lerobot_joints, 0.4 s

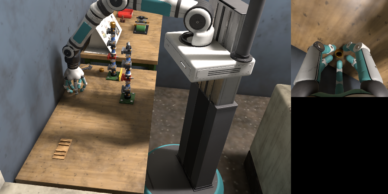R joints 31 78 66 0 36 -85, 593 -322 20, -1 0 -100, 59 81 0, 41, tips 0 -29 146, 27 -9 147, 17 23 147, -17 23 146, -27 -9 147. Torso joints 852. Base. Camera 618 1004 937, -26 -76 -60, -96 28 6
{"j1.pos": 31.1, "j2.pos": 77.5, "j3.pos": 66.5, "j4.pos": -0.1, "j5.pos": 36.2, "j6.pos": -85.0, "grip.pos": 26, "thumb_x.pos": 0.0, "thumb_y.pos": -28.9, "thumb_z.pos": 146.5, "index_x.pos": 27.2, "index_y.pos": -8.7, "index_z.pos": 146.7, "middle_x.pos": 16.6, "middle_y.pos": 23.5, "middle_z.pos": 146.6, "ring_x.pos": -16.9, "ring_y.pos": 23.0, "ring_z.pos": 146.3, "little_x.pos": -27.2, "little_y.pos": -9.0, "little_z.pos": 146.9, "t1.pos": 852.2, "forward.pos": 0.0, "left.pos": 0.0, "turn_left.pos": 0.0}

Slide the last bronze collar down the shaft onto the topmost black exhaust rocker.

{"j1.pos": 31.1, "j2.pos": 78.3, "j3.pos": 65.8, "j4.pos": -0.1, "j5.pos": 35.9, "j6.pos": -85.0, "grip.pos": 26, "thumb_x.pos": 0.0, "thumb_y.pos": -28.9, "thumb_z.pos": 146.8, "index_x.pos": 27.5, "index_y.pos": -8.7, "index_z.pos": 146.9, "middle_x.pos": 16.7, "middle_y.pos": 23.8, "middle_z.pos": 146.7, "ring_x.pos": -17.0, "ring_y.pos": 23.2, "ring_z.pos": 146.7, "little_x.pos": -27.1, "little_y.pos": -9.2, "little_z.pos": 147.1, "t1.pos": 852.2, "forward.pos": 0.0, "left.pos": 0.0, "turn_left.pos": 0.0}
